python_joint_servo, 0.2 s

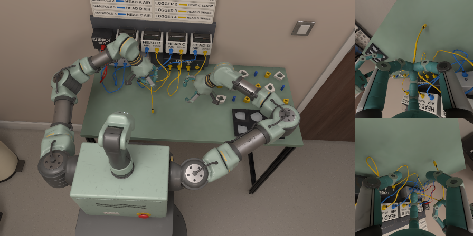R joints 108 62 -103 114 125 -68 -38, 491 -221 1031, 25 48 -84, -30 86 40, 60, tips 0 -37 147, 33 19 146, -33 19 147. L joints 85 14 -62 90 -126 113 123, 506 -53 1065, 0 -42 -91, 9 90 -42, 0, tips 0 7 134, 7 -4 134, -6 -5 134. Torso joints 352. Base. Camera -284 -134 2035, 53 -3 -85, 2 -100 5
right.servo_j([1.889, 1.089, -1.802, 1.984, 2.183, -1.182, -0.660])
right.gripper.move(0.060)
right.move_thumb(0.000, -0.037, 0.147)
right.move_index(0.033, 0.019, 0.146)
right.move_middle(-0.033, 0.019, 0.147)
left.servo_j([1.489, 0.245, -1.090, 1.572, -2.193, 1.968, 2.154])
left.gripper.move(0.000)
left.move_thumb(0.000, 0.007, 0.134)
left.move_index(0.007, -0.004, 0.134)
left.move_middle(-0.006, -0.005, 0.134)
torso.move(0.352)
base.move(0.000, 0.000, 0.000)

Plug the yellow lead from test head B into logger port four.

right.servo_j([1.777, 1.103, -1.800, 1.960, 2.256, -1.072, -0.699])
left.servo_j([1.467, 0.210, -1.081, 1.560, -2.229, 1.972, 2.159])
left.gripper.move(0.012)
left.move_thumb(0.000, -0.010, 0.120)
left.move_index(-0.014, 0.008, 0.114)
left.move_middle(0.013, 0.008, 0.113)
